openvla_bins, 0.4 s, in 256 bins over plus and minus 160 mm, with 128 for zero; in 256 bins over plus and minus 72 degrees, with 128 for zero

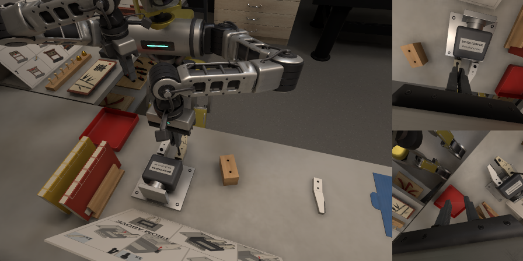R -204 -176 668, 4 64 77, 63 59 -51, 30. L -57 31 615, 4 63 77, -94 -24 24, 4. Base. Camera 638, -4 -63 -77

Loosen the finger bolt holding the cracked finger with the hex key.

128 128 128 128 128 128 70 128 130 132 128 128 128 0 128 128 128
